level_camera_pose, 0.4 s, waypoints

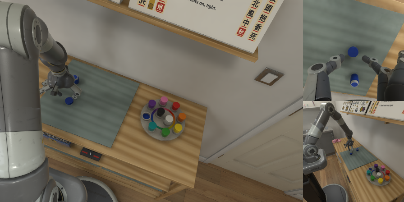R -280 853 548, 1 100 -1, -99 1 13, 51, tips 0 -38 176, 30 125 157, 0 36 178, -30 125 157. Base. Camera 926, 16 82 54, 98 -19 0
R430713387501600499401501513051t500500500i500500500m500500500r500500500 B500500500

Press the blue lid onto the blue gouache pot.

R430719387500600500401500513052t500499500i500501500
